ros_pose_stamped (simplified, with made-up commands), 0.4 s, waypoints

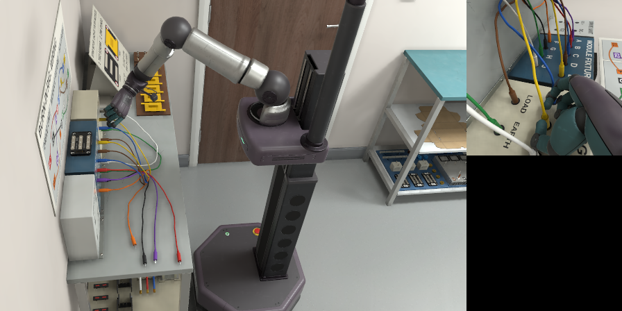R 611 -211 129, 77 0 -64, -1 100 0, 9, tips 19 30 106, 19 63 107, 7 44 67, -10 42 59, -21 40 53. Base. Camera 495 1207 1295, -20 -70 -68, -98 17 11
pose: {position: {x: 0.6106, y: -0.2106, z: 0.1293}, orientation: {x: -0.004, y: 0.904, z: 0.000, w: 0.427}}
gripper: {position: 0.0087}
thumb: {thumb_x: 0.0189, thumb_y: 0.0298, thumb_z: 0.1057}
index: {index_x: 0.0195, index_y: 0.0629, index_z: 0.1073}
middle: {middle_x: 0.0066, middle_y: 0.0439, middle_z: 0.0666}
ring: {ring_x: -0.0096, ring_y: 0.0420, ring_z: 0.0587}
little: {little_x: -0.0213, little_y: 0.0402, little_z: 0.0527}
base: {forward: 0.0000, left: 0.0000, turn_left: 0.000}

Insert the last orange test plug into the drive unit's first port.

pose: {position: {x: 0.5889, y: -0.1865, z: 0.1530}, orientation: {x: 0.063, y: 0.946, z: 0.017, w: 0.318}}
gripper: {position: 0.0108}
thumb: {thumb_x: 0.0176, thumb_y: 0.0288, thumb_z: 0.1063}
index: {index_x: 0.0177, index_y: 0.0653, index_z: 0.1078}
middle: {middle_x: 0.0066, middle_y: 0.0437, middle_z: 0.0733}
ring: {ring_x: -0.0100, ring_y: 0.0390, ring_z: 0.0641}
little: {little_x: -0.0215, little_y: 0.0398, little_z: 0.0564}
base: {forward: -0.0001, left: 0.0000, turn_left: 0.000}
